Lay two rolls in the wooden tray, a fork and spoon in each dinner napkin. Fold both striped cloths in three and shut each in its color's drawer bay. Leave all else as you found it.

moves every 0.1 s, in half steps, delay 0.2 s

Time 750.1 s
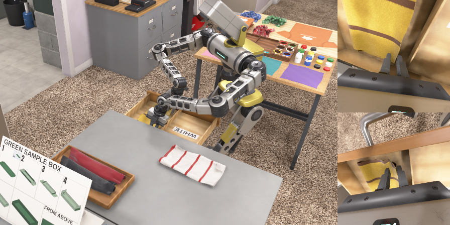C538 R518806656481597511585522452020e499742714 L493807607472596497585523452017e572740578

R500462494498500495500 L506462500498500495500
R498464493496500494497 L507462503497500492500
R498470495496500494500 L506468502
R497478497498500495500 L504476501498500495500
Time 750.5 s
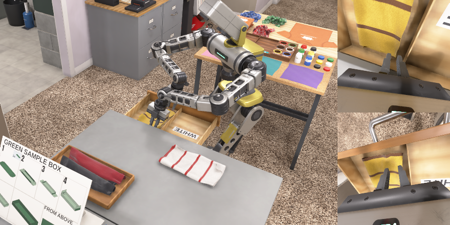C538 R518798654484598509586518452021e498738715 L494798607476597494586519452017e571736577

R499488497 L504488500
hold
hold
hold
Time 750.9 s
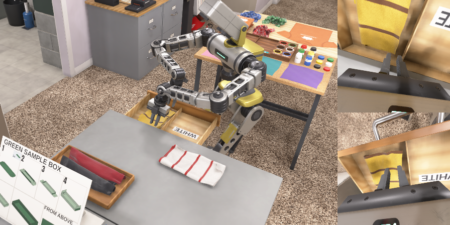C538 R518795654487599508586516452021e497737716 L495795608478597494586516452017e570734577

hold
hold
R490486498499496497504 L503482497499496497505
R480468497498490495500 L507460494500492496506
